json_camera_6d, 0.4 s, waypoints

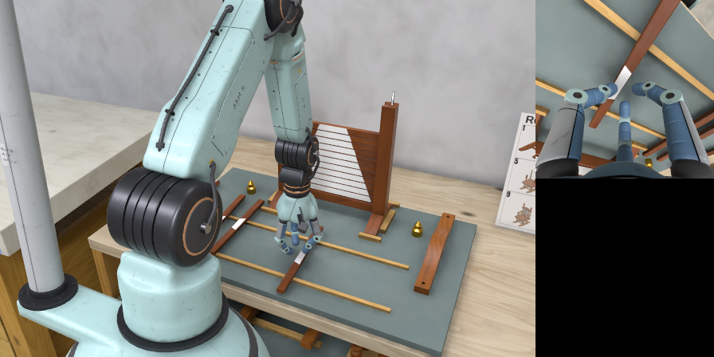R 69 158 1175, 3 87 50, -91 -18 37, 25, tips 0 -21 147, 18 10 146, -18 10 146. Base. Camera 787, -3 -86 -50
{"arm": {"position": [0.069, 0.158, 1.175], "rotation": [-0.416, 0.466, -0.781, -0.909, -0.185, 0.374], "gripper": 0.025, "thumb": [0.000, -0.021, 0.147], "index": [0.018, 0.010, 0.146], "middle": [-0.018, 0.010, 0.146]}, "base": [0.000, 0.000, 0.000]}

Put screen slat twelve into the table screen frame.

{"arm": {"position": [0.068, 0.169, 1.183], "rotation": [-0.416, 0.465, -0.781, -0.909, -0.185, 0.374], "gripper": 0.025, "thumb": [0.000, -0.020, 0.146], "index": [0.017, 0.009, 0.146], "middle": [-0.017, 0.010, 0.146]}, "base": [0.000, 0.000, 0.000]}
